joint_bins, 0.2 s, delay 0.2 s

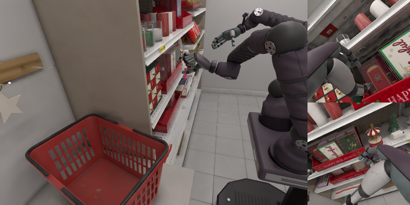R joints -33 -46 -34 108 -14 59 35, 370 -422 442, 30 76 -57, 90 -42 -9, 114, tips 15 -24 137, 21 109 141, 4 109 141, -13 110 136, -28 111 118. L joints -32 27 27 115 45 -84 -58, 573 -103 396, 92 0 -39, -39 0 -92, 30, tips 15 -9 140, 15 -74 140, 7 -35 80, -8 -32 70, -22 -32 63. Torso joints 530. Camera 391 808 694, 33 -81 -49, -94 -33 -8

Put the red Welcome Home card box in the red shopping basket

128 128 128 128 128 128 128 255 128 128 128 128 128 128 128 128 128 128 128 128 128 128 128 131 145 117 116 101 120 138 69 128 128 128 128 128 128 128 128 128 128 128 128 128 128 128 128
